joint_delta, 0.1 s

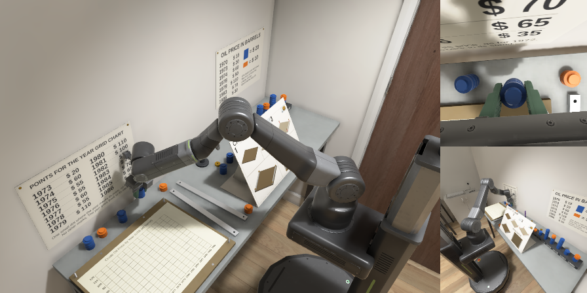R joints -36 63 53 -11 52 42, 696 348 70, 26 0 -97, 1 -100 0, 33. Torso joints 455. Base. Camera -81 882 1011, 46 -63 -62, -80 -60 1

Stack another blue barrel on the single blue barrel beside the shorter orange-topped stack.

R528446564506488471490 B500500500
